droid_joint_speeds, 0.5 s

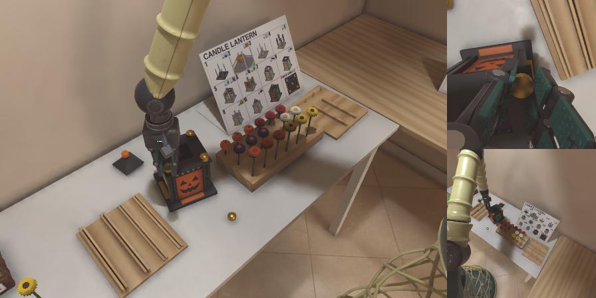R joints 120 9 5 99 -24 -23 -83, 746 -246 180, 0 0 -100, 98 18 0, 21. Torso joints 842. Base. Camera 502 324 878, 11 -68 -73, -99 -16 0

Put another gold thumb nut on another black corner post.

[0.04, 0.00, 0.00, 0.03, 0.00, -0.01, 0.00, 0.89, 0.000, 0.000, 0.000, 0.000]
